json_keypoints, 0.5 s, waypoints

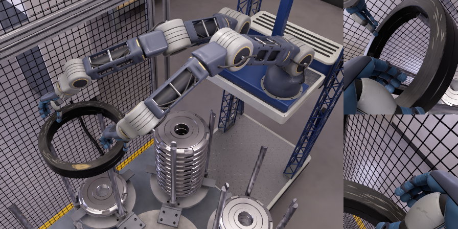R 938 -336 1084, 28 12 -95, 38 -93 0, 46, tips 13 10 105, 18 69 106, 4 69 105, -10 69 102. L 854 -79 1082, 5 1 -100, -31 95 0, 45, tips 13 -12 105, 18 -69 106, 4 -70 105, -10 -69 102. Camera 1182 486 1940, -47 -46 -75, -70 72 0
{"right": {"points": [903.5, -350.5, 1197.9, 925.0, -305.8, 1083.8, 950.0, -366.9, 1083.7], "thumb": [13.0, 10.2, 104.6], "index": [17.7, 68.9, 105.6], "middle": [3.5, 68.7, 105.3], "ring": [-10.3, 68.8, 102.2]}, "left": {"points": [847.6, -80.4, 1201.7, 843.8, -48.0, 1081.7, 863.8, -110.0, 1082.0], "thumb": [12.5, -11.7, 104.5], "index": [17.7, -68.9, 105.6], "middle": [3.6, -69.9, 105.2], "ring": [-10.3, -68.8, 102.1]}}

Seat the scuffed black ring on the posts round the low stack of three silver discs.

{"right": {"points": [903.2, -350.4, 1180.9, 928.2, -313.6, 1066.9, 946.9, -359.0, 1066.9], "thumb": [13.2, 18.4, 103.6], "index": [17.7, 63.0, 104.7], "middle": [3.2, 64.5, 104.7], "ring": [-10.3, 66.4, 102.2]}, "left": {"points": [848.8, -80.1, 1184.8, 846.2, -54.2, 1064.9, 862.3, -102.7, 1065.0], "thumb": [12.5, -16.0, 104.6], "index": [17.7, -63.7, 105.6], "middle": [3.6, -65.1, 105.3], "ring": [-10.3, -66.3, 102.1]}}
